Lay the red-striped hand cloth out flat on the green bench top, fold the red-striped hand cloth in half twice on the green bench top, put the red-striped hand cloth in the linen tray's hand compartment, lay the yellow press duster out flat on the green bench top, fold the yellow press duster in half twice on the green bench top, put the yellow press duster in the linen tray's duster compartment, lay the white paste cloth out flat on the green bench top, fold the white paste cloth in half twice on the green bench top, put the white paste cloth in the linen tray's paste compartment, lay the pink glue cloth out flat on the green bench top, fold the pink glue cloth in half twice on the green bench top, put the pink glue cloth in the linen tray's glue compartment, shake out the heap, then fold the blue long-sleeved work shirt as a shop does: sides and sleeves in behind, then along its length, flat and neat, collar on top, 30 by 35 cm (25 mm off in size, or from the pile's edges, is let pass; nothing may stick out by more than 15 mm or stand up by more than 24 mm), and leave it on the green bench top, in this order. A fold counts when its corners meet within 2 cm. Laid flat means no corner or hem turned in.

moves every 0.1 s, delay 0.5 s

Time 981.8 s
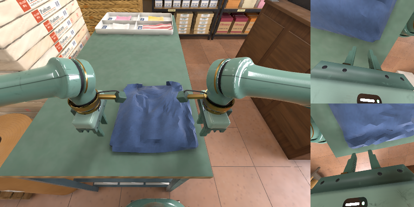C552 R545598299502600501501499600035e613553288 L460599301498600497498497400035e392553284 E500552

R499510498 L501510498
R499520496e499519496 L501520497
R499525496 L501524497
R499525496 L501525496e502521494
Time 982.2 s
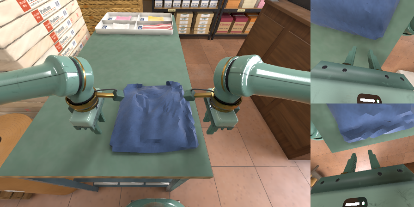C552 R549598300505600501501499600035e617551285 L458599302496600497498497400035e391551283 E500552

R499524496 L501525496
R498523496 L502523497
R495514498 L504514498
R493505500 L507504499
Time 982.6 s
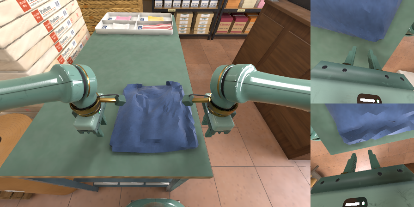C552 R548605298505600501501499600035e616557284 L459606301496600497498497400035e391556282 E500552

R492500500 L508500500
R493499499 L508500499
R493499499 L508499499
R492500500 L508499499
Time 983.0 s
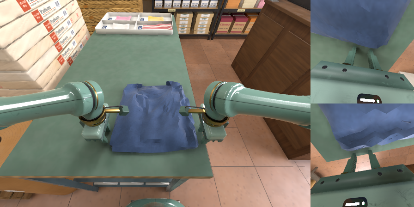C552 R547614297505600501501499600035e616563282 L459615300496600497498497400035e392563280 E500552

R492500500 L507499500
R493500500 L508500500
R493500499 L508500499
R493500499 L507500499
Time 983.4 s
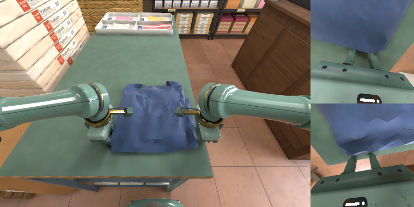C552 R544614297505600501501499600035e613564284 L463615300496600497499497400035e394564282 E500552

hold
hold
hold
hold
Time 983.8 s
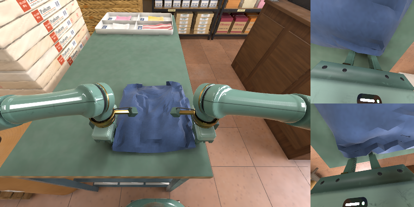C552 R541614297505600501501499600035e610564286 L466615300496600497498497400035e397564285 E500552

R504499500 L496499499
R508499500 L492499499
R510499499 L490499499
R511499499 L490499500
R511499499 L490499500
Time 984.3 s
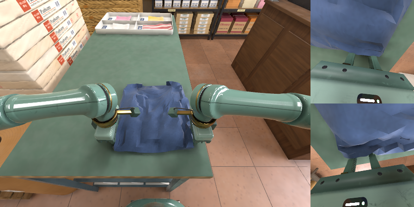C552 R540615297505600501501499600035e609564287 L467615300496600497498497400035e399564286 E500552

R511499499 L490499499e493501493
R511498499 L490498499
R510498502500500500505 L490498501500500501505
R505499512 L493498511
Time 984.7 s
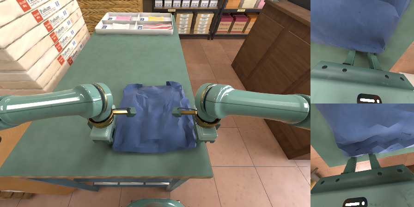C552 R543614297505600501501499600035e611564286 L464615300496600497498497400035e396564284 E500552

R501500521 L498499521
R499500526e492504504 L500500526
R499500527 L501500526
R499500525 L500500525
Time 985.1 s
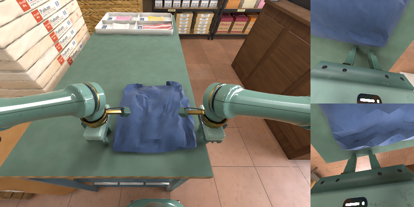C552 R548614297505600501501499600037e616563282 L460614300496600497498497400037e393564281 E500552

R499500525501500500503 L500500526500500500503
R499500526 L500501527
R500500526 L501501526e510506506
R500500526 L501500525
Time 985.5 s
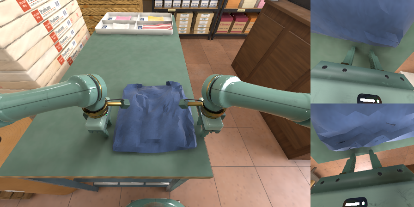C552 R548614306505600501501499600040e615563283 L459615308496600497499497400040e393563282 E500552

R499500524 L502500523
R496500515 L504499515
R494500505500500500505 L506499505501500500505
R492499500 L508500499
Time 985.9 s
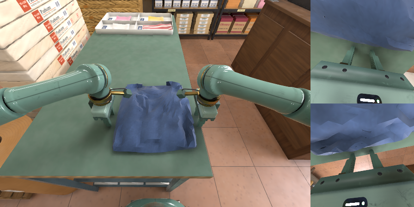C552 R548614317505600501501499600043e611564286 L459615320496600496498496400043e397563285 E500552

R492499499 L509500499501500500497
R492500499501500500497 L508500500
R493500499 L508500500
R492500499 L508500499
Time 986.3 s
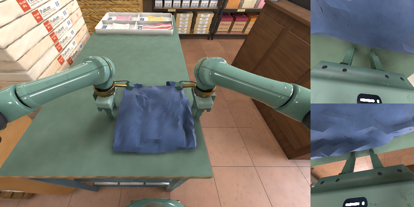C552 R547615326505600501501499600043e607564288 L460615328496600496498496400043e402565288 E500552

R492500499 L507499499
R492500500 L507499500
R493499500 L507499500
R496499500 L505500499
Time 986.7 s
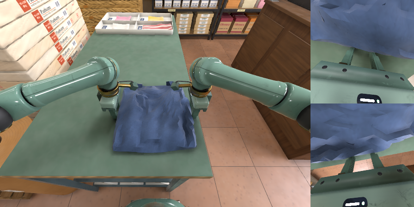C552 R544615326505600501501499600045e604564290 L464615328495600497498497400045e404565289 E500552

hold
hold
L499499500
R504499499 L496499500
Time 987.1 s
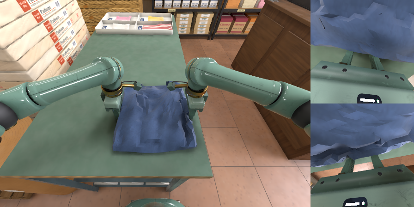C552 R540615326505600501501499600045e602565292 L467615328495600497498497400045e406565291 E500552

R509499499 L492499499
R511499499 L490499499
R511499499 L490498500
R511499499 L489498500
R511498499 L489499500
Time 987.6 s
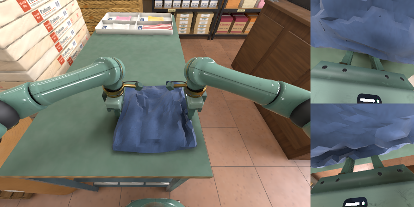C552 R540615326505600501501499600045e602564292 L467615328495600497498497400045e407565291 E500552

R511498499 L489499500
R511498500 L489499500
R507499500 L493499499
hold
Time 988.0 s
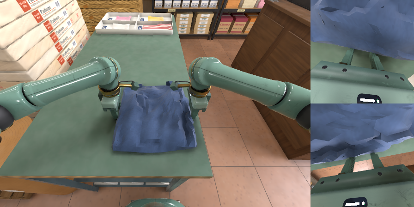C552 R544615326505600502501498600045e604564290 L464615328496600497498497400045e404565290 E500552

hold
hold
R499488500 L501487501
R499476501e499488505 L501475502
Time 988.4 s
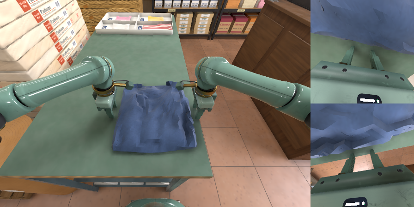C552 R549614325505600502501498600045e608563288 L459615328496600497498497400045e400564287 E500552

R499470502 L500470502
R499471503 L499472502
R500471503 L499472503
R499471503499500500504 L501471503500500500504
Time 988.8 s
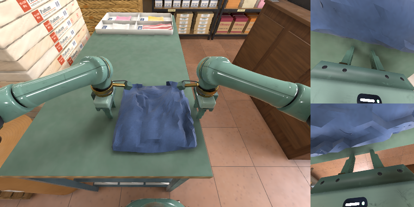C552 R549614325505600501501499600045e608563288 L458614328496600497498497400045e400564287 E500552

R494467506 L506465506e506479509
R489462510500500500503 L510461510500500500505
R487459512 L512459511
R488457512500500500504 L512458510500500500504
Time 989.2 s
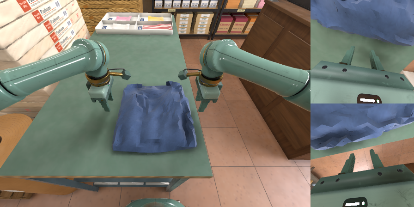C552 R549602327505600502501498600045e608557290 L458602329496600498498497400045e400556290 E500552

R488457512 L511459509
R488458514500500500504 L511459510500500500504
R488459513e480473507 L510460510
R488462511 L509462510
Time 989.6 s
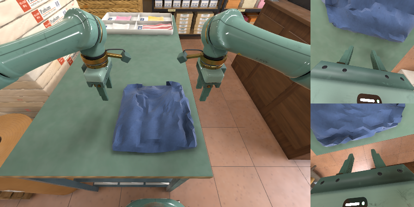C552 R546587330505600501501499600052e606546294 L461587332496600498498498400052e402547293 E500552

R492476506 L505475506
hold
hold
R501500500
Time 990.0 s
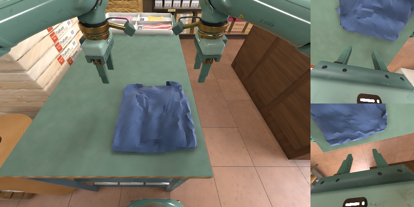C552 R541569336505600501501499600060e599533298 L466570337496600497498497400060e409533297 E500552

hold
R500499499
R505497495500500500510 L495497495500500499510e494502498
R515494486 L485493488
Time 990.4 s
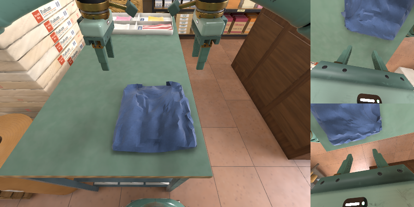C552 R538561338505600501501499600060e593526300 L468562339496600497498497400060e413525298 E500552

R523491479501500501509 L477490481500499499520
R526489476500500502500 L474489478500500499500
R527490477499500502510 L475490478500500499510
R526491478 L475491480499500499500e473488478
